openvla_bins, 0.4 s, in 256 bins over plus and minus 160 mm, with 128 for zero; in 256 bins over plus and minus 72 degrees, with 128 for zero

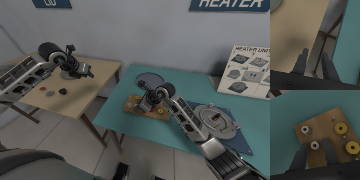R 12 89 511, -51 40 76, 46 -62 63, 34. L -266 -82 516, 7 19 98, 99 9 -9, 30. Base. Head 17 44. Camera 1255, 0 -72 -70

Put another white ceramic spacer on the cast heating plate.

128 128 128 128 127 127 23 128 128 128 128 128 128 70 128 128 128 128 128
